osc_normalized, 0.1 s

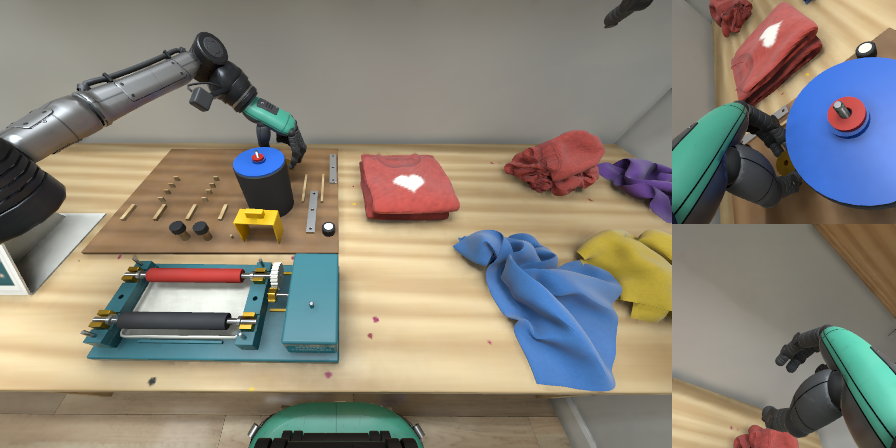R 571 -322 353, 49 -9 -87, 85 -16 50, 48, tips 15 15 125, 24 78 126, 6 79 126, -10 40 66, -21 39 59. L 653 122 68, 1 1 -100, 0 100 1, 22, tips 15 -27 124, 24 -63 125, 6 -66 125, -10 -41 57, -21 -40 52. Base. Head 0 34. Camera 201 0 374, 65 0 -76, 0 -100 0

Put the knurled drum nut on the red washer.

[0.000, 0.000, 0.000, 0.000, 0.000, 0.000, 0.00, 0.000, 0.000, 0.000, 0.000, 0.000, 0.000, 0.000, 0.000, 0.000, 0.000, 0.000, 0.000, 0.000, 0.000, 0.000, -0.005, 0.000, 0.052, 0.000, 0.000, 0.035, 0.85, 0.000, 0.000, 0.000, 0.000, 0.000, 0.000, 0.000, 0.000, 0.000, -0.002, -0.007, -0.003, -0.003, -0.006, -0.005, 0.000, 0.000, 0.000, 0.000, 0.000]
